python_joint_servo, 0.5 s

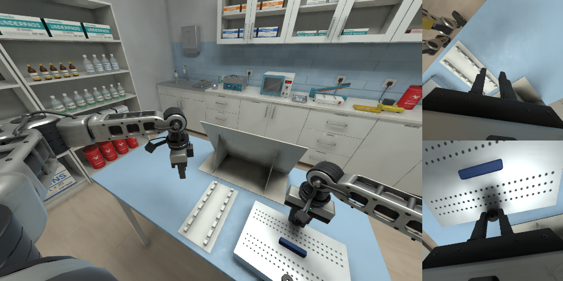R joints 72 27 -90 88 -106 82 -113, 464 -101 63, 0 -1 -100, 10 99 -1, 24. L joints 79 67 -83 112 -95 88 -11, 400 301 157, 0 0 -100, 82 57 0, 29. Torso joints 486. Base. Camera 119 40 539, 74 38 -55, 46 -89 0
right.servo_j([1.265, 0.476, -1.562, 1.531, -1.845, 1.433, -1.968])
right.gripper.move(0.024)
left.servo_j([1.376, 1.173, -1.453, 1.952, -1.661, 1.543, -0.187])
left.gripper.move(0.029)
torso.move(0.486)
base.move(0.000, 0.000, 0.000)

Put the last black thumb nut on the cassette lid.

right.servo_j([1.222, 0.471, -1.519, 1.518, -1.877, 1.450, -1.395])
right.gripper.move(0.018)
left.servo_j([1.376, 1.173, -1.453, 1.950, -1.661, 1.543, -0.188])
